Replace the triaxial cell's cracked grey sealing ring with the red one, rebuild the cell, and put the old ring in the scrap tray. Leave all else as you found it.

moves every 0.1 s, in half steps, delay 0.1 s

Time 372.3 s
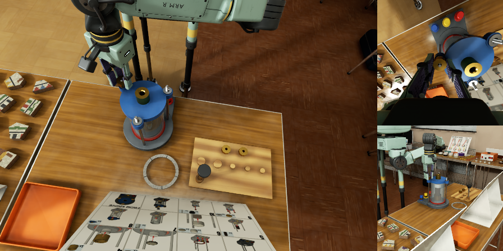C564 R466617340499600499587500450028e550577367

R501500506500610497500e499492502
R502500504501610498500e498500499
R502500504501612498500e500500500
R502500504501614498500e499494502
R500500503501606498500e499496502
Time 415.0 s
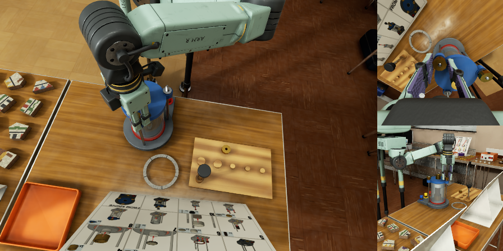C564 R477617312500600500435500576037e548581363

hold
hold
R500500500500488500500
R500500500500466500500
R501500498500438500500e499472514
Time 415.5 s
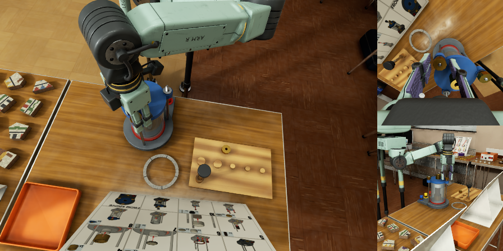C564 R477616312500600500432500574043e548580363

R501500498500412500500
R500500500500394500500
R499498502500392500500
R500498500500390500500
R500500500499388502500e497480510
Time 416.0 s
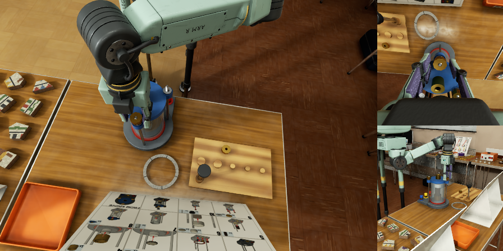C564 R477616312500600500400500506043e547571367

R498500499499390502500e502498501
R498500499500390500500e501504498
R499500502500390500500e500500500
R499502502500388500500e502500501
R500500500500390500500e502498501
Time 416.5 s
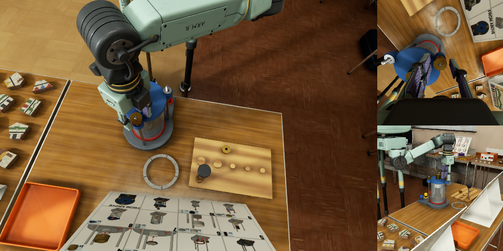C564 R477616312500600500449500414043e547569368

R501500498500388500500e500500500
R500500500500388500500e500498503
R500500500500388500500e500498503
R500500500500388500500e502508497
R501500498500388500500e500500500
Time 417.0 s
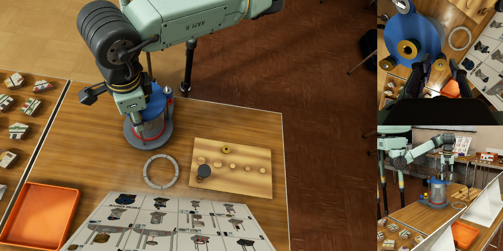C564 R477616312500600500546500411043e547568368

R500500500500390500500e501502498
R500500500498390499500e500494503
R500500500498390499500e500502500
R500500500500392500500e499500502
R500500500499390502500e502508497
